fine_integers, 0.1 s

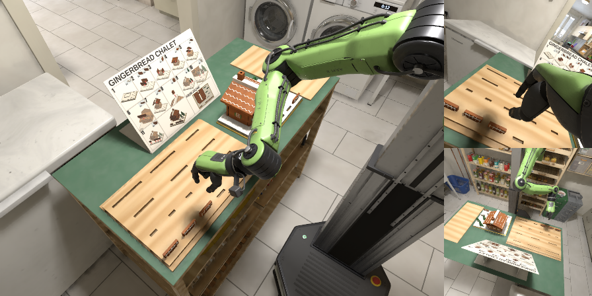R 322 -481 178, 17 -17 -97, -2 -98 17, 15, tips 15 26 125, 15 68 126, 6 44 74, -10 40 66. Base. Camera 612 -202 836, -50 -37 -78, -59 81 -1
32215,-48084,17835,29561,-74,2542,1482,1480,2601,12485,1492,6752,12594,643,4415,7383,-979,4041,6575,0,0,0

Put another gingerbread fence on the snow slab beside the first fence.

32155,-48031,17417,29549,-75,2540,1487,1496,2596,12483,1478,6786,12593,635,4411,7331,-981,4040,6585,-1,0,0
